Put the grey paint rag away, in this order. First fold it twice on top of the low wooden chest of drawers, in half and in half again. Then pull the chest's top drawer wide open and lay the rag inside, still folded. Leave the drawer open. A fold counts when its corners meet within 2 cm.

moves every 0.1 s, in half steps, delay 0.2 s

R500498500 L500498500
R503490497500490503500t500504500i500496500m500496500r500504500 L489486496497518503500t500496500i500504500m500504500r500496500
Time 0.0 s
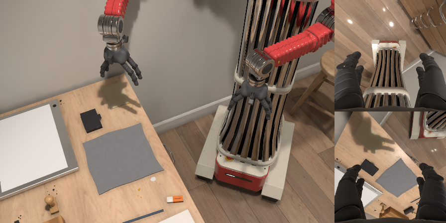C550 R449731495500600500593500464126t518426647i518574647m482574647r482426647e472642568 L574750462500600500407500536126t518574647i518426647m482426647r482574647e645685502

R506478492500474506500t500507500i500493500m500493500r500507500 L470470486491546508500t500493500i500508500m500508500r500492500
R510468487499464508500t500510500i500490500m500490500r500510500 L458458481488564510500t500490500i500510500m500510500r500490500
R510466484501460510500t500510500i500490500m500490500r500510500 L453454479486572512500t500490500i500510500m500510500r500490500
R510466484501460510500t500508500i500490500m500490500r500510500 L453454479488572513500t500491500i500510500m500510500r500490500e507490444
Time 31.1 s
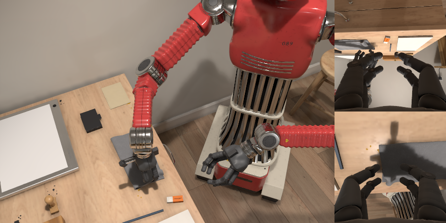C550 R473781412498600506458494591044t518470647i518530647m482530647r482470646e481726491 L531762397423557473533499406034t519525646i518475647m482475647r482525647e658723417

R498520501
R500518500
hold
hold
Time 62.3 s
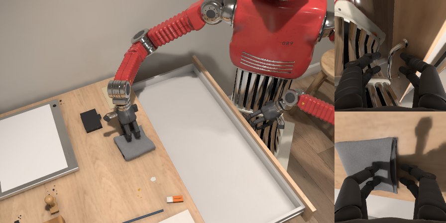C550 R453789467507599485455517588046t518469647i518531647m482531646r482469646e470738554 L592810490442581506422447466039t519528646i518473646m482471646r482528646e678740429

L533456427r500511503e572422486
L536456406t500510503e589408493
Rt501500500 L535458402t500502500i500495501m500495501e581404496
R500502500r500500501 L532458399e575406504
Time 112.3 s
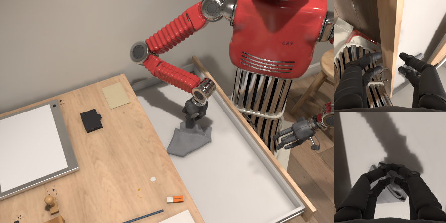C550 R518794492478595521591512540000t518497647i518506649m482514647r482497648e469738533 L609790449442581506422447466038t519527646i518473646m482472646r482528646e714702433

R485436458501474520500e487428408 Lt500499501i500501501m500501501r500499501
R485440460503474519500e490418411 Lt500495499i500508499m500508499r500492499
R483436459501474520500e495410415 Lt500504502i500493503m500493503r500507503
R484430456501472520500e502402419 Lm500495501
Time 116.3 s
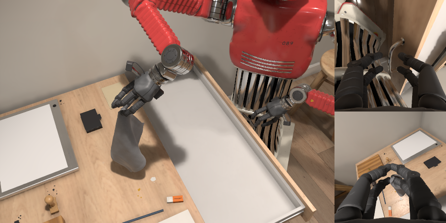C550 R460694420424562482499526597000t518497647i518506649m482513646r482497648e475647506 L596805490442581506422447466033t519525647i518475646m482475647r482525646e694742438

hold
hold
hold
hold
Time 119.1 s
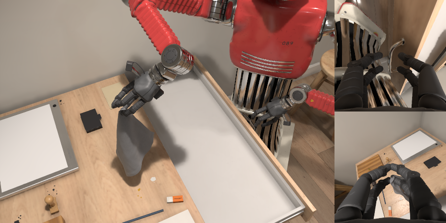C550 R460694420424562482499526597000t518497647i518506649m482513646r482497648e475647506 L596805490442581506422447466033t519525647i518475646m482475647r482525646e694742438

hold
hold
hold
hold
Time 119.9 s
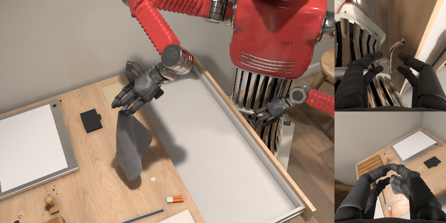C550 R460694420424562482499526597000t518497647i518506649m482513646r482497648e475647506 L596805490442581506422447466033t519525647i518475646m482475647r482525646e694742438

hold
hold
R478498514501486502500 L490514503
R455498525503472503500 L479528503
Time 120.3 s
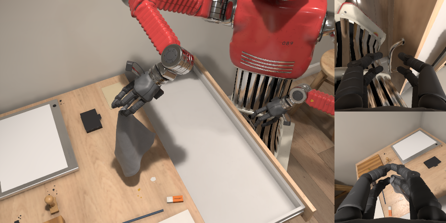C550 R460694420424562482499526597000t518497647i518506649m482513646r482497648e475647506 L596805490442581506422447466033t519525647i518475646m482475647r482525646e694742438

R440500535503464500500e445538589 L473532505
R444498532503464500500e448548589 L479526503
R445498531501464502500 L481526503
R444498532501466502500 L484522503
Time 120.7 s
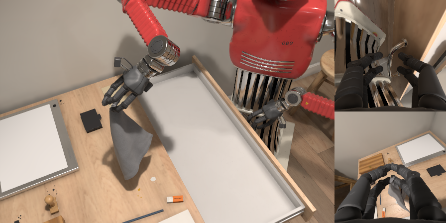C550 R451694424428562469480524595000t518497647i518506649m482513646r482497648e468651518 L592810491442581506422447466033t519525647i518475646m482475647r482525646e690745438

R442498534501464502500e467560588 L490512503
R444498532503464503500e472568584
R444500532503464503500e483556575 L497498500
R442498531501464502500m500460474e490546572 Lt499501500
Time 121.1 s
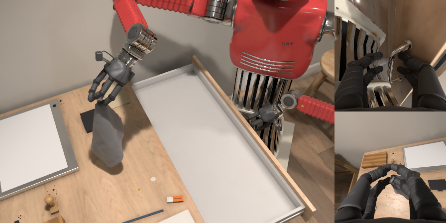C550 R440694430438562452456523587000t518497647i518506649m482513646r482497648e460662536 L589814491442581506422447466033t519524647i518475646m482475647r482525646e687748439

R444496530501464502500e494546563 Lt499502500
R442498531503464500500
R442500531503466500500r500542467 Lr500502501
R442498531503466503500 Lt500503501
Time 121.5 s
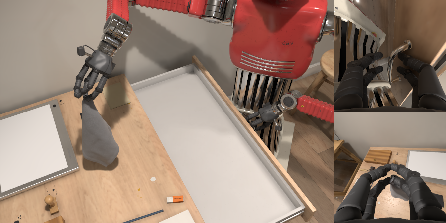C550 R427694437453563438432520571000t518497647i518506649m482513646r482496648e457675554 L589814491442581506423447466032t518524646i518475646m482475647r482524646e687747439

R442498531503464503500
R444500530503464503500
R442500531503464500500 Lr500502500
R441498529504464502500 Lt501503501
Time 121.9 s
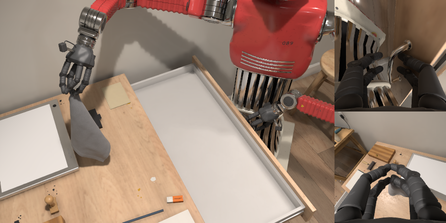C550 R416695442467563430418519555000t518497647i518506649m482513646r482496648e457679559 L589814491442581506423447466033t518524646i518475646m482475647r482524647e687748439

R442498528503464503500 Lt501504501
R448498526503466503500
R467498517501478502500
R488496508 L499498498t500504501
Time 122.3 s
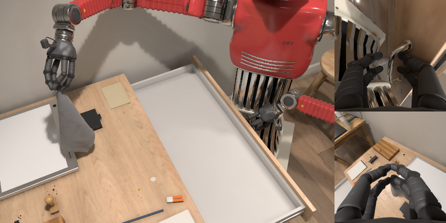C550 R405695447485564425407517533000t518497647i518506649m482512646r482496648e457680558 L589814491442581506423447466033t519524646i518475646m482475647r482525647e687748439

Lr500502500
hold
Lt500504501
Lr500502501
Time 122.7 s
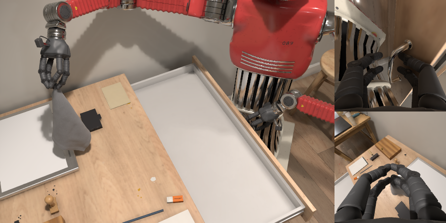C550 R402695449490565424405517526000t518497647i518506649m482512646r482496648e456679556 L589814491442581506423447466033t519525647i518475646m482475647r482525647e687748439

hold
hold
hold
Lt500504501
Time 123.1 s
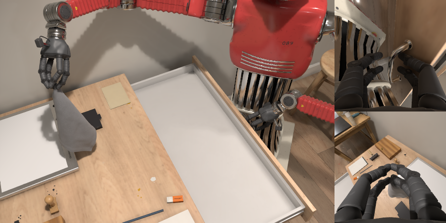C550 R402695449490565424405516527000t518497647i518506649m482512646r482496648e456679556 L589814491442581506423447466033t519525647i518475646m482475647r482526647e687748439

Lt500505501r500501500
hold
hold
hold
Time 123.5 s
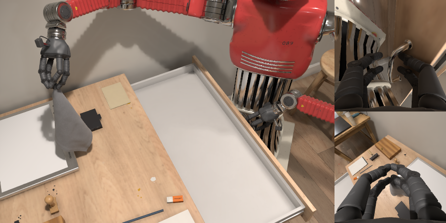C550 R402695449490565424405516527000t518497647i518506649m482512646r482496648e456679556 L589814491442581506423447466033t519525647i518475646m482475647r482526647e687748439

Lr500501499
hold
hold
Lr500501500
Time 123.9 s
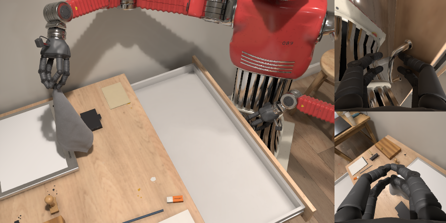C550 R402695449490565424405516527000t518497647i518506649m482512646r482496648e456679556 L589814491442581506423447466034t519525647i518475646m482475647r482525646e687748439

hold
hold
hold
Lr500500501
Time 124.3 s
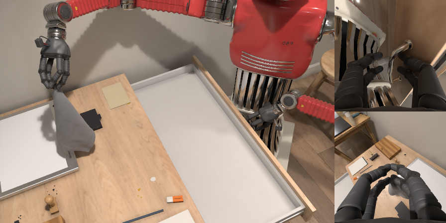C550 R402695449490565424405516527000t518497647i518506649m482512646r482496648e456679556 L589814491442581506422447466034t519525647i518475646m482475647r482525646e687748439

Lt499505500
hold
hold
Lt500505501
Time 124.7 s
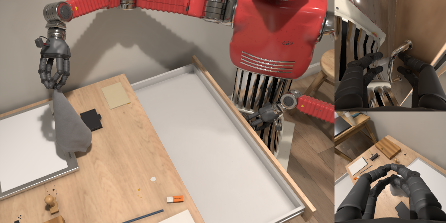C550 R402695449490565424405516527000t518497647i518506649m482512646r482496648e456679556 L589815491442581506422447466034t518525646i518475646m482475647r482525647e687748439

hold
hold
hold
Lt501504502
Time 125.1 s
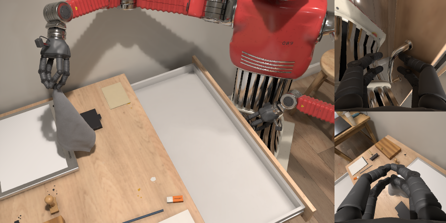C550 R402695449490565424405516527000t518497647i518506649m482512646r482496648e456679556 L589815491442581506422447466034t518525646i518475646m482475647r482525647e687748439

hold
hold
hold
Lt500505501
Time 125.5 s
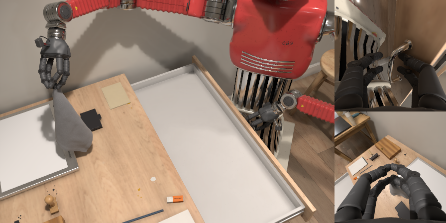C550 R402695449490565424405516527000t518497647i518506649m482512646r482496648e456679556 L589814491442581506423447466033t519525647i518475646m482475647r482525647e687748439

hold
hold
hold
hold
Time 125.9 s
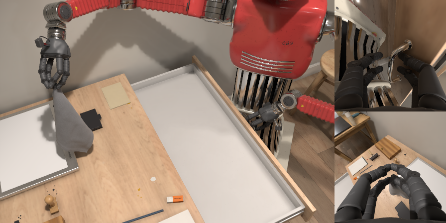C550 R402695449490565424405516527000t518497647i518506649m482512646r482496648e456679556 L589814491442581506423447466033t519525647i518475646m482475647r482525647e687748439

hold
hold
hold
hold
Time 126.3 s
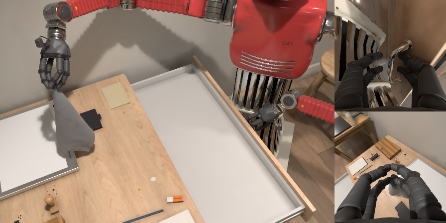C550 R402695449490565424405516527000t518497647i518506649m482512646r482496648e456679556 L589814491442581506423447466034t518525647i518475646m482475647r482525647e687748439

hold
hold
hold
Lt500506501
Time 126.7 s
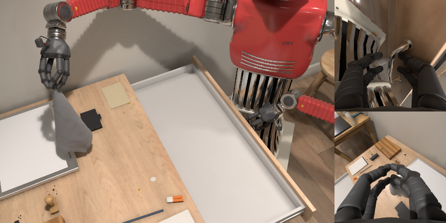C550 R402695449490565424405516527000t518497647i518506649m482512646r482496648e456679556 L589814491442581506423447466034t518525647i518475646m482475647r482525647e687748439

hold
hold
hold
hold
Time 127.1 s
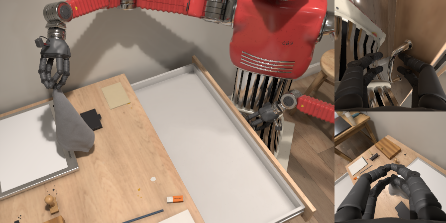C550 R402695449490565424405516527000t518497647i518506649m482512646r482496648e456679556 L589814491442581506423447466034t518525647i518475646m482475647r482525647e687748439

hold
hold
hold
hold
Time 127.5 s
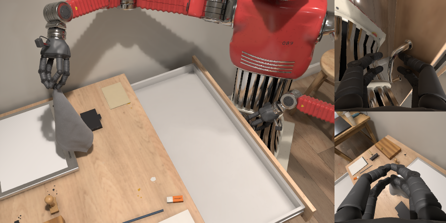C550 R402695449490565424405516527000t518497647i518506649m482512646r482496648e456679556 L589814491442581506423447466034t518525647i518475646m482475647r482525647e687748439

Lt500505501
hold
hold
hold
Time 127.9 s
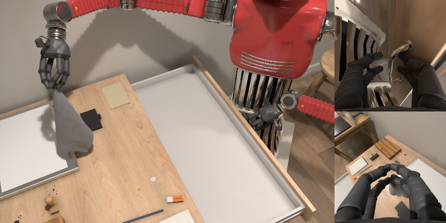C550 R402695449490565424405516527000t518497647i518506649m482512646r482496648e456679556 L589814491442581506423447466034t518525647i518475646m482475647r482525647e687748439

hold
hold
hold
hold
hold
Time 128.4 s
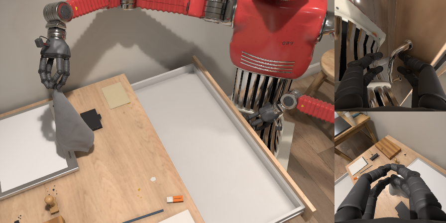C550 R402695449490565424405516527000t518497647i518506649m482512646r482496648e456679556 L589814491442581506423447466034t518525647i518475646m482475647r482525647e687748439

hold
hold
hold
hold
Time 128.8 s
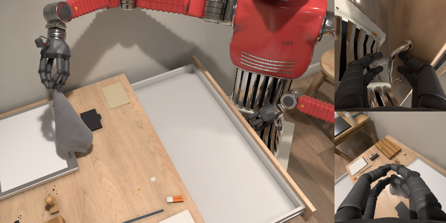C550 R402695449490565424405516527000t518497647i518506649m482512646r482496648e456679556 L589814491442581506423447466034t518525647i518475646m482475647r482525647e687748439

hold
hold
hold
hold
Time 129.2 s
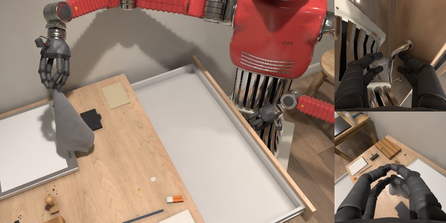C550 R402695449490565424405516527000t518497647i518506649m482512646r482496648e456679556 L589814491442581506423447466034t518525647i518475646m482475647r482525647e687748439

hold
hold
hold
hold
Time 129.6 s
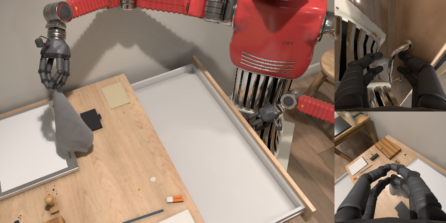C550 R402695449490565424405516527000t518497647i518506649m482512646r482496648e456679556 L589814491442581506423447466034t518525647i518475646m482475647r482525647e687748439

hold
hold
hold
R496502511500512500500 Lt500503501m500501500r500498500
R494508521500526500500 Lt500497500i500504500m500504500r500495500
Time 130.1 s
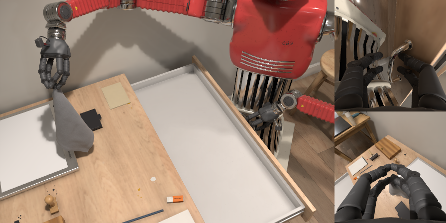C550 R402695449490565424405516527000t518497647i518506649m482512646r482496648e456679556 L589814491442581506423447466034t518525647i518475646m482475647r482525647e687748439

R494510526500532500500 Lt500495500i500505500m500505500r500494500
R497510524500532500500 Lt500495500m500505500r500494500
R501510520500532500500 Lt500495500i500505500m500505500r500494500
R510512515500530500500 Lt500495500i500505500m500505500r500494500
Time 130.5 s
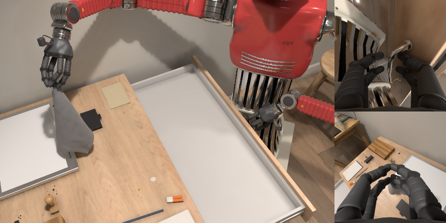C550 R400697453477565427411516543000t518497647i518506649m482513646r482496648e457682561 L589814491442581506423447466027t518522647i518479646m482479647r482521647e686748439

R528514499500522500500 Lt500495500i500505500m500505500r500494500
R547518484501514502500 Lt500495500i500505500m500505500r500494500
R554522477503508503500 Lt500495500i500505500m500505500r500494500
R557524475501506502500 L498498501t500495500i500505500m500505500r500494499
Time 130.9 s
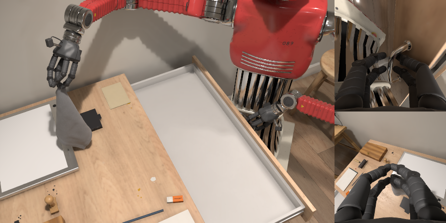C550 R405701453463565433421516559000t518497647i518506649m482513646r482496648e458686565 L589815491442581506423447466014t518515647i518485646m482485647r482513647e686748439

R560528472501506502500 L493498498t500495500i500505500m500505500r500494499
R562530468 L485498495t500495500i500505500m500505500r500495500
R564532467503502500500 L473498486t500495500i500505500m500505500
R562534468503502500500 L459498483498500501500t500496500i500505500m500501500r500498500
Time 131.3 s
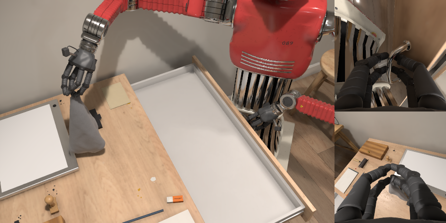C550 R416706448459565436423514563000t518497647i518506649m482513646r482496648e458686565 L588815490442581506422447466003t518509647i518490647m482490647r482507646e686748439

R561540467501504502500 L441496474497498500500t500496498i500508497m500509496r500492496
R560544465501504502500e497478471 L429498469497498500500t500486492i500523487m500525486r500477487e460504487
R561550467504504502500e494476463 L416496464497498503500t500477484i500535475m500537475r500466475e428502480
R562550468505506503500e494482453 L414496463495500504500t500476483i500537472m500539472r500465473e424500476
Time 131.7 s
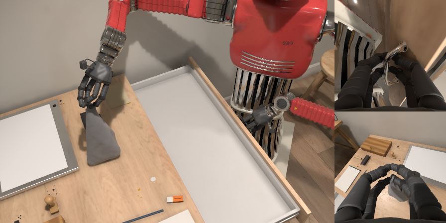C550 R430716440457566438425512565000t518497647i518506649m482513646r482496648e457683559 L577815486441581504423445466000t518504646i518493647m482491647r482503646e677749437

R556560468507506502500 L415496462494500508500t500475483i500538472m500540472r500465473e432500482
R556556468507506502500 L416494464493500511500i500538473e444500493
R561556469507506502500 L416494464493500511500t500476484e445502497
R559562468507508502500 L414494463493500511500
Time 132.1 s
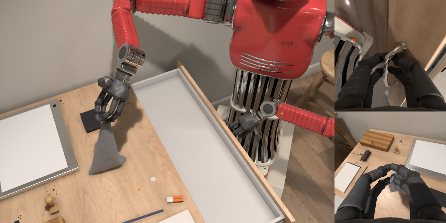C550 R443728434453567443427508568000t518497647i518506649m482513646r482496648e456679548 L561815478437577500427440467000t518502645i518493646m482493646r482502645e664750434

R558564469507508502500 L412496462492500512500
R556558470505508503500 L416496464492500512500
R556558470508508503500 L416494464493500511500
R552560471510510505500 L416494464493500511500
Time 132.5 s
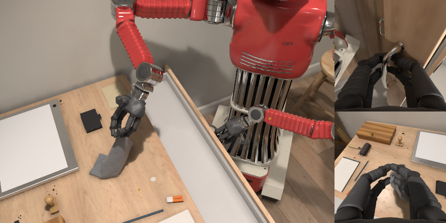C550 R453740428449569448431504572000t518497647i518506649m482513646r482496648e456678535 L545815472431572496432433470000t518502645i518493646m482493646r482502645e656751434

R550560473510510505500 L415494462492498512500i500539472
R549560474510510505500e529512407 L416494464489498512500
R549560474510510505500e534514408 L418496465489498512500
R550562473510510505500e540522408 L416496464492498512500
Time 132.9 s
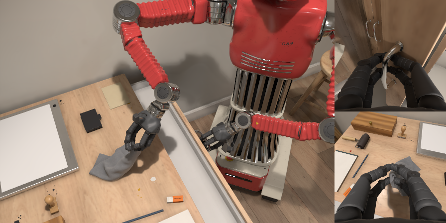C550 R465754421443570457437496577000t518497647i518506649m482513646r482496648e461680512 L526814463425566491438426473000t518501644i518492647m482493646r482502645e642751437

R547558475510510505500e544530413 L416494464493496511500t500481487i500536476m500536476r500468477
R544554478510510505500e543530424 L419494464492496509500t500487491i500527483m500527483r500476484
R540548479508510503500 L425494467t501494495i500518490m500518490r500485491
R533540483508508503500 L434494472t501501499i500508496m500508496r500496497
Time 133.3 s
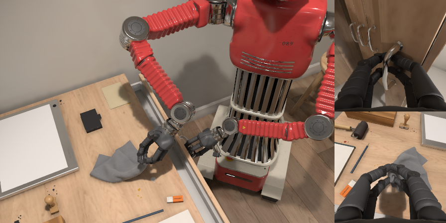C550 R474766417438571466442488581000t518497647i518506649m482513646r482496648e468683497 L511814456421560487444421475000t518501644i518492647m482493646r482502645e634752440

R531536484508508503500 L449496478t500504501i500502499m500503498r500500499
R528536484508508503500 L463498484
R530536482508508503500 L475498490m500503498
R527534485507508502500 L484496493t500498498i500509496m500509495r500492496
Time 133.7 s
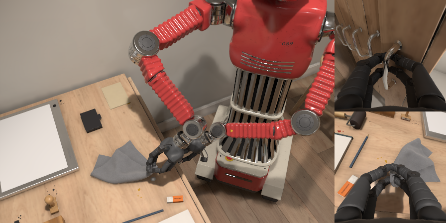C550 R482776412434571475448481584000t518497647i518506649m482513646r482497648e478691483 L498814450420559486445420476000t518504644i518492646m482492646r482505645e620749444

R519522492504504502500 L490496498t500488492i500523486m500523486r500478486
Lt500480485i500535474m500534474r500467474
Lt500483489i500531478m500531478r500470478
Lt500490493i500522486m500522486r500479486
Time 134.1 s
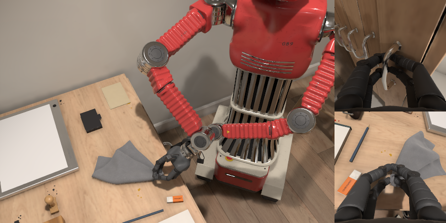C550 R485782410432571480452477585000t518497647i518506649m482513646r482497648e484695478 L496814449420559486445420476000t518503642i518493645m482493645r482503644e618748444

Lt500512504i500494503m500492503r500509503
Li500495503m500493503r500508503
L500498500t500512504i500495503r500508503
R500494500 Li500499501m500497501
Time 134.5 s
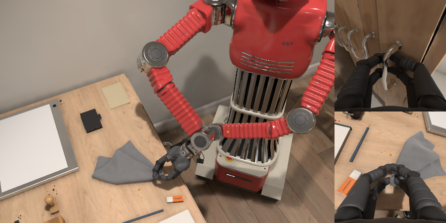C550 R485782410432571480451478585000t518497647i518506649m482513646r482497648e484695478 L496814450421559486445420476000t518505642i518491646m482491645r482506644e618748444

Lt500509504i500502500m500501500r500502501
Li500504500r500500501
Lt500510503i500501499m500499499r500502500
Lt500499500i500515492m500514493r500486493
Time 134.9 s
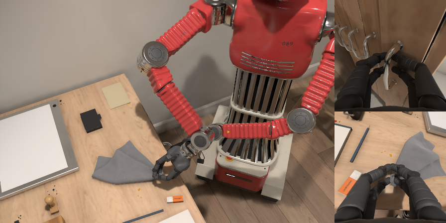C550 R485781410432571480451478585000t518497647i518506649m482513646r482497648e483695478 L496814450421559485445420475002t518508642i518490647m482487647r482511646e618748444

Lt500489494i500529481m500528483r500472482
Lt500481489i500535474m500535476r500465475
Lt500482490i500532476m500531479r500470479
Li500531477m500530480
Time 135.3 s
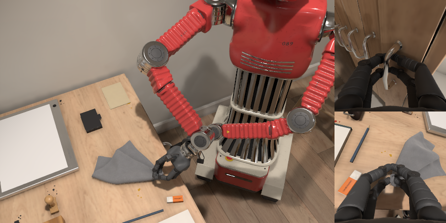C550 R485781410432571480451478585000t518497647i518506649m482513646r482497648e483695478 L496814449421559485445420476000t518507642i518497644m482494643r482504643e618748444

Lr500470480
Li500532477
Lt501482491m500531480r500469480
Lt501487493i500526482m500525485r500475484
Lt500494497i500518489m500516491r500484491
Lt500501500i500509496m500507497r500493497
Lt500508502i500499500m500497501r500503501
Lt500509503i500497501m500495502r500505502
Lm500496501r500504501
Lt500498499i500512493m500512494r500488494
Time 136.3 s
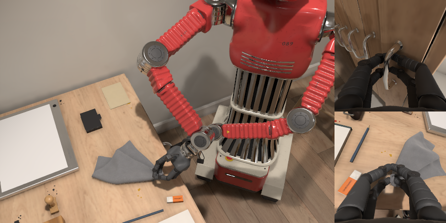C550 R485781410432571480451478585000t518497647i518506649m482513646r482497648e483695478 L496814450421559486445420476000t518508642i518495645m482493644r482506644e618748444

Lt500487493i500527482m500527483r500473483
Lt500482490i500532477m500532479r500469478
Lt500489494i500522485m500522486r500478486
Lt500496498i500513492m500513493r500487493
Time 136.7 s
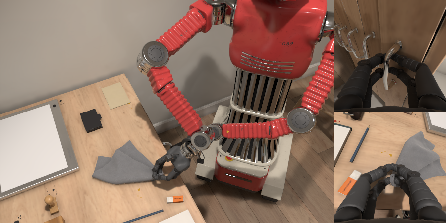C550 R485781410432571480451478585000t518497647i518506649m482513646r482497648e483695478 L496814449420559485445420476000t518507641i518497643m482494642r482505642e618748444

Lt500503501i500504498m500503498r500497498
Lt500510504i500494503m500494503r500506503
Lm500494502r500506502
Lt500504502i500502499m500502499r500498499
Lt500493497i500520488m500519489r500481489
Lt500483490i500533476m500532478r500468478
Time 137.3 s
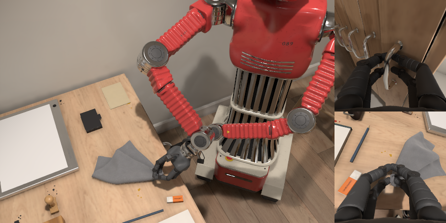C550 R485781410432571480451478585000t518497647i518506649m482513646r482497648e483695478 L496814449421559485445420476000t518509641i518493645m482490644r482509644e618748444

Lt500486492i500526481m500526483r500474483
Lt500493496i500517489m500516491r500483490
Lt501500500i500507496m500507497r500493497
Lt500507503i500498501m500497502r500502501
Lt500510504i500494503m500493503r500507503
Li500494503
